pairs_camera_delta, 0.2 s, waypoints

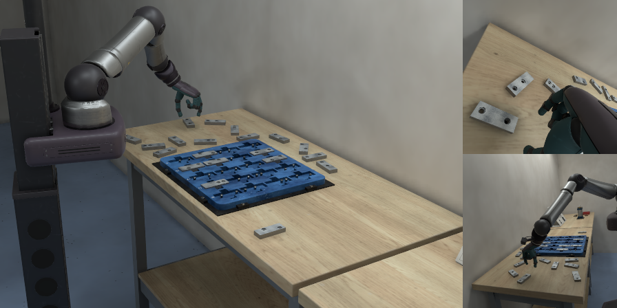R -157 -153 2432, -1 93 36, 99 -4 13, 34, tips 15 13 124, 15 80 126, 6 43 74, -9 40 66, -21 39 59. Base. Camera 810, 0 -93 -37

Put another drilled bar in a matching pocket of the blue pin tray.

position x=-12 y=-19 z=+47 rotation rx=+0.4 ry=-7.6 rz=-3.5 grip=+1 thumb thumb_x=+0 thumb_y=-1 thumb_z=+0 index index_x=+0 index_y=+0 index_z=+0 middle middle_x=+0 middle_y=+0 middle_z=+0 ring ring_x=+0 ring_y=+0 ring_z=-1 little little_x=+0 little_y=+0 little_z=+0 | base forward=+0 left=+0 turn_left=+0.0
